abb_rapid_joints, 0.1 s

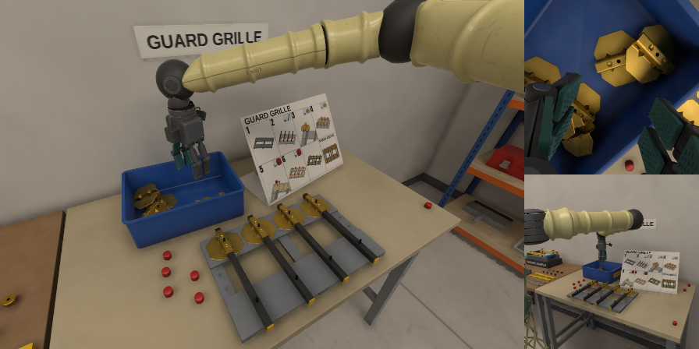R joints 92 65 75 90 91 77 -49, 762 -516 180, 0 0 -100, -96 27 0, 66. Torso joints 750. Base. Camera 374 -73 555, 30 -75 -58, -92 -38 1
MoveAbsJ [92.0,65.1,75.4,90.1,91.0,77.1,-49.4], vmax, fine, tool0;
g_MoveTo 66.4;
Set_torso [749.9];
Set_base [0.0,0.0,0.0];

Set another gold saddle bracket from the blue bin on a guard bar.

MoveAbsJ [91.9,65.0,74.9,89.5,91.1,76.5,-40.4], vmax, fine, tool0;
g_MoveTo 61.5;
Set_base [-0.1,0.0,0.0];
